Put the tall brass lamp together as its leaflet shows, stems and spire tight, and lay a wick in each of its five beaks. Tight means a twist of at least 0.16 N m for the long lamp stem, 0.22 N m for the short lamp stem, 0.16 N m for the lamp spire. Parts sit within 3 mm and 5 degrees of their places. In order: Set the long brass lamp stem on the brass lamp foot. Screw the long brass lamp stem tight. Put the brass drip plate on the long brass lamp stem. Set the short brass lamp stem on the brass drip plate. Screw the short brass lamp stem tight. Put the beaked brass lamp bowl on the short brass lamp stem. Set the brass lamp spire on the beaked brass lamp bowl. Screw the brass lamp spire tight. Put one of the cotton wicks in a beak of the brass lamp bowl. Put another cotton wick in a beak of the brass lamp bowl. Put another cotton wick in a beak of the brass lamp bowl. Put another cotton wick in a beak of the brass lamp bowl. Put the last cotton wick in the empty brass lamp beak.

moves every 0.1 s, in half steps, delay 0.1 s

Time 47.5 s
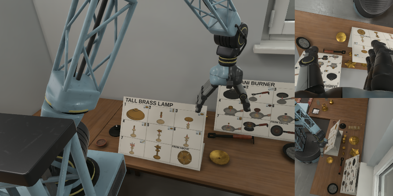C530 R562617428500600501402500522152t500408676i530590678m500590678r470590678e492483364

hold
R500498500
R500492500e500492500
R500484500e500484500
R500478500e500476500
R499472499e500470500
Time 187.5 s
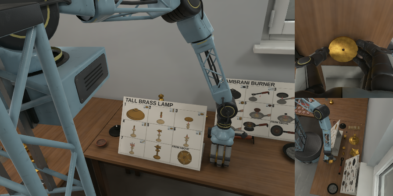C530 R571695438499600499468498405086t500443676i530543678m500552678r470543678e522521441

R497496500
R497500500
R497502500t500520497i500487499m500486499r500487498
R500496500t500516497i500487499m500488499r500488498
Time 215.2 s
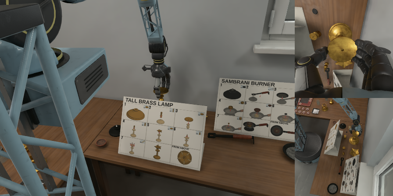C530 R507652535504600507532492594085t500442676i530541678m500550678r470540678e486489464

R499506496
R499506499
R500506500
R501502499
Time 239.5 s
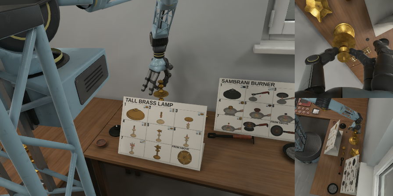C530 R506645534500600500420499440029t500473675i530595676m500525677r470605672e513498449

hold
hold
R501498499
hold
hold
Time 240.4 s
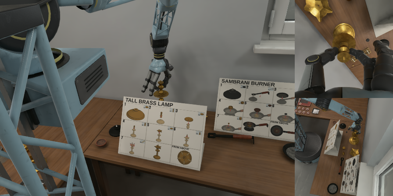C530 R506646534500600500420500440029t500473675i530595676m500525677r470605672e513498449

R499506499
hold
hold
R500498500
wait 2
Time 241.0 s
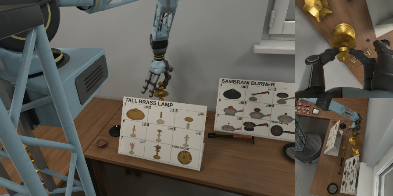C530 R506648534500600500420500440029t500473675i530595676m500525677r470605672e513499449

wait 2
R501498499
R501500499
R500502500
hold
R499500499
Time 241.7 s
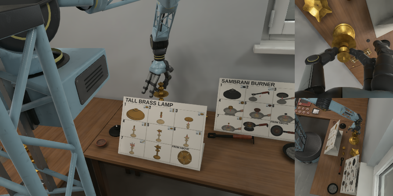C530 R506648533500600500420500440029t500473675i530595676m500525677r470605672e513500449

hold
R500500497
hold
hold
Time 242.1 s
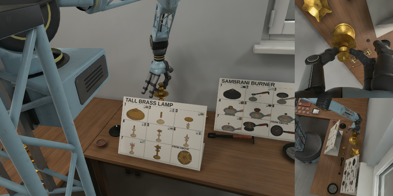C530 R506649533500600500420500440029t500473675i530595676m500525677r470605672e513500449

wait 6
R501496499
Rt500517494m500474490
Rt500514496m500478492
Rt500513496m500481493
Rt500511497m500482494
Rt500511497m500484495
Rt500510497m500485495
R501498499500510500500t500509497m500486495
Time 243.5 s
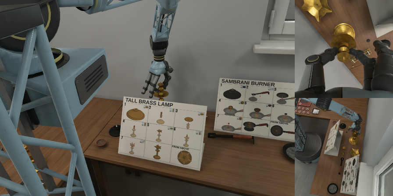C530 R506649534500600500420500440030t500472676i530595676m500525678r470605672e513500449

R501500499500524500500
R501500499500540500500m500486496
R501500499500552500500t500509498
R501498499500558500500m500487496
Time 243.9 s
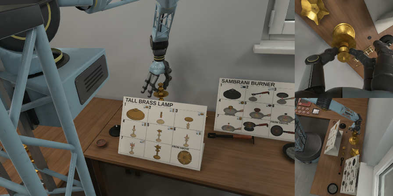C530 R506649534499600500412500453030t500472676i530595676m500525678r470605672e511499450

R500498497499558499500t500508498
R500498497499556499500
R500500497500556500500
R500498497500558500500
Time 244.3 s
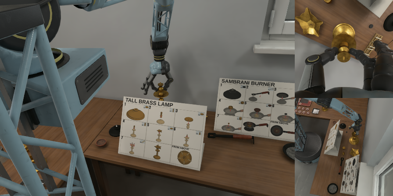C530 R506649534500600500400500493031t500472676i530595676m500526678r470605672e508497453

R500498497500558500500
R500500497500558500500
R499498499500556500500
R499498499497556500500
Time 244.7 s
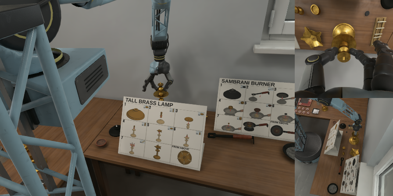C530 R506649534500600501406500535030t500472676i530595676m500526678r470605672e504494455

R499498499497558500500
R499498499500558500500
R499500499500556500500
R499498499500556500500
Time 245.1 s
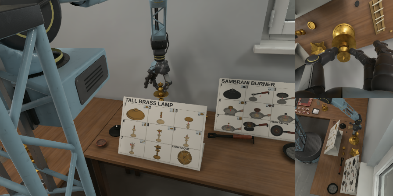C530 R506649534500600500429500571031t500472676i530595676m500526678r470605672e500493457

R499498499500556500500
R499498499500556500500
R499498499499556499500
R497500500499556499500
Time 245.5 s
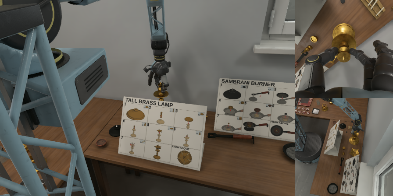C530 R506649534500600500464500593031t500472676i530595676m500526678r470605672e496491460

R497498500500558500500
R497498500500558500500
R497498500500556500500
R497498500500556500500
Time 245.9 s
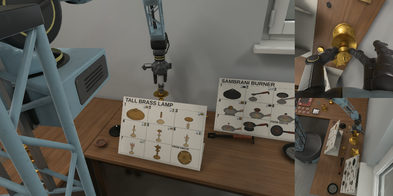C530 R506649534500600500506500600031t500472676i530595676m500525678r470605672e491490462

R497500500500556500500
R497498500499556499500
R497498500499556499500
R497498500500556500500
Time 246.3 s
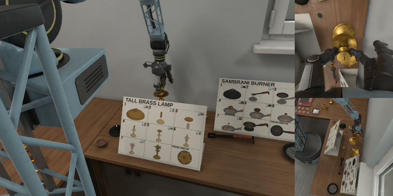C530 R506649533500600499546501589031t500472676i530595676m500526678r470605672e486489464

R497498500500556500500
R499498501500556500500
R497498503500556500500
R497498503500556500500
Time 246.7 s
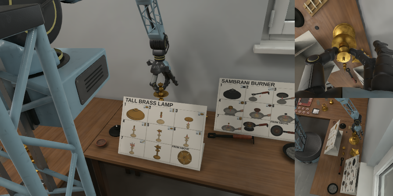C530 R506649533500600499578501562031t500472676i530595676m500525678r470605672e481489466

R499500501500556500500
R499498501500556500500
R499498501499556499500
R499498501499556499500
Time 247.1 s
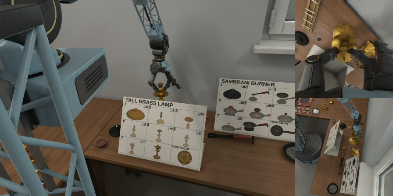C530 R506649533499600499597501525031t500472676i530595676m500526678r470605672e476489468

R499498501501556499500
R499500501501556499500
R500498503500556500500
R500498503500558500500
